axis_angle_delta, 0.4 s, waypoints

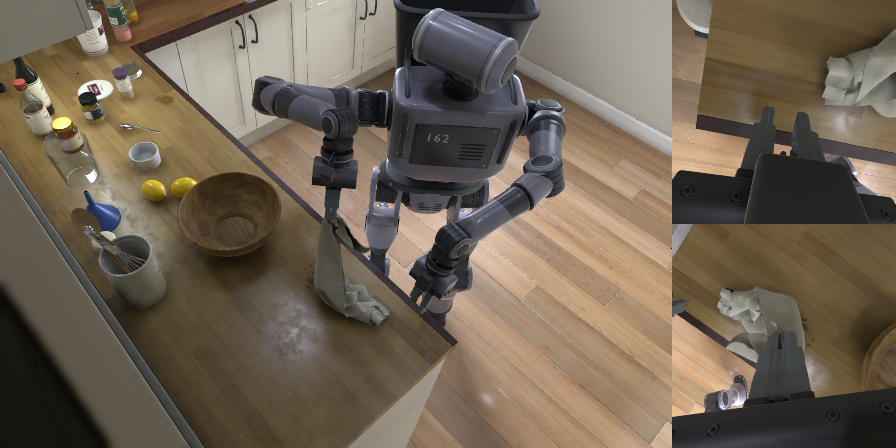R 466 -312 295, 36 -5 -93, 1 -100 5, 3. L 569 -90 89, 25 -24 -94, -68 -73 0, 20. Camera 1218 -273 1193, -62 -2 -78, -7 100 2

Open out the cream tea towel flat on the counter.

right position: -0.2 0.0 0.3; rotation: -0.48 0.66 -0.58 0.2; gripper: 0.4
left position: -0.1 0.0 0.1
